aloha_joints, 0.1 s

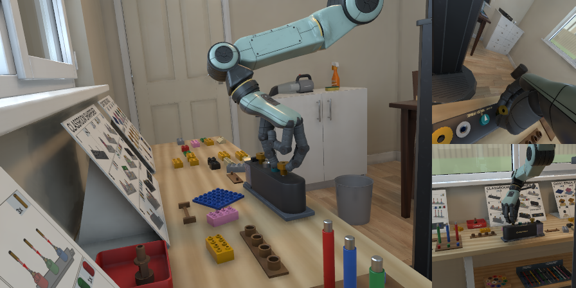R joints 16 24 55 25 -106 -136, 507 -52 113, 0 0 -100, -52 86 0, 18, tips 19 38 148, 31 74 150, 8 76 150, -13 49 71. Torso joints 807. Base. Camera 955 542 325, -42 -88 -21, -89 45 -9
[0.282, 0.421, 0.952, 0.436, -1.848, -2.379, 0.16, 0.019, 0.038, 0.148, 0.031, 0.074, 0.150, 0.008, 0.076, 0.150, -0.013, 0.049, 0.071, 0.807, 0.000, 0.000, 0.000]

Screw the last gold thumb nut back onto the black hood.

[0.300, 0.401, 0.983, 0.467, -1.830, -2.312, 0.03, 0.021, 0.053, 0.144, 0.029, 0.065, 0.147, 0.008, 0.067, 0.146, -0.013, 0.050, 0.068, 0.808, 0.000, 0.000, 0.000]
